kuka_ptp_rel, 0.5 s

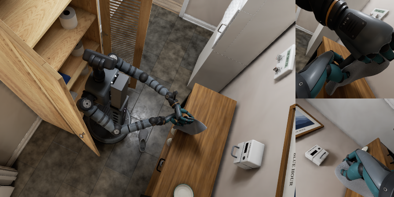R joints -66 10 -144 56 -80 -19 125, -616 -24 1058, -100 0 5, 1 100 9, 8, tips 13 36 124, 22 59 126, 4 59 127, -12 57 122, -28 54 109. L joints -62 11 -122 62 -30 -18 61, -590 -26 923, -98 7 -19, 7 100 0, 18, tips 16 -31 124, 21 -63 126, 4 -64 125, -13 -59 122, -28 -60 109. Torso joints 604. Camera -346 549 2402, 4 -39 -92, -91 -39 13

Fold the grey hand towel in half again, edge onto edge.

R: GRIP(0.0)
L: PTP_REL {A1 2.55, A2 -1.08, A3 0.45, A4 -3.57, A5 1.63, A6 4.67, A7 0.25}
L: GRIP(15.7)
